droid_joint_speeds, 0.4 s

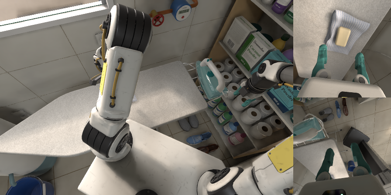R joints 30 32 31 107 -21 47 -124, 464 -212 1080, 0 0 -100, -71 -70 0, 44. L joints -6 36 -44 127 47 35 65, 324 364 1014, 0 0 -100, 67 75 0, 72. Torso joints 798. Camera 2 28 1681, 43 20 -88, 42 -91 0

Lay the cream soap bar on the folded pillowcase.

[0.00, 0.00, 0.00, 0.00, 0.00, 0.00, 0.00, 0.39, -0.21, 0.17, 0.04, -0.29, -0.02, 0.14, 0.38, 0.00, 0.000]
